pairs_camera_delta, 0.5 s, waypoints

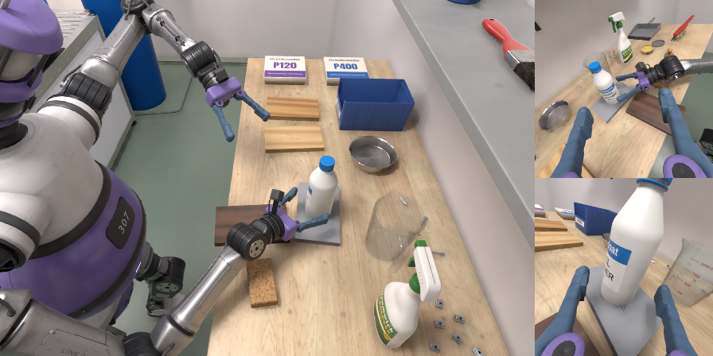R 107 72 866, 74 -34 59, 66 57 -50, 100. L -48 -130 815, 59 80 -6, -73 51 -46, 100. Camera 779, 0 -66 -75

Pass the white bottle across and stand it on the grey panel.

R: position x=-55 y=+3 z=-68 rotation rx=-4.1 ry=-3.6 rz=+2.9 grip=+1 | L: position x=+0 y=+0 z=+0
